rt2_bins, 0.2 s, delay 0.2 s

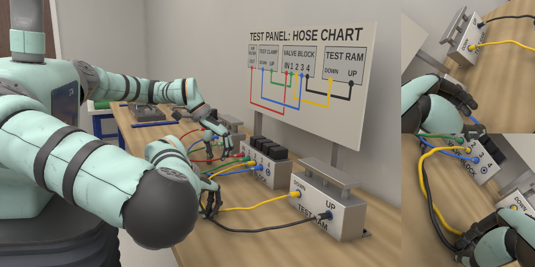R 410 -40 13, 6 3 -100, 90 43 7, 0, tips 13 33 104, 21 45 106, 5 46 105. L 458 138 95, 0 0 -100, -92 40 0, 21, tips 13 -23 104, 20 -56 106, 5 -56 106. Base. Camera 334 -733 411, 9 96 -27, 100 -9 0

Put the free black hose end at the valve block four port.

0 130 113 129 126 128 110 255 128 128 128 128 128 128 128 128 128 128 128 128 128 128 128 188 128 128 128 128 128 128 128 128 128 128 128 128
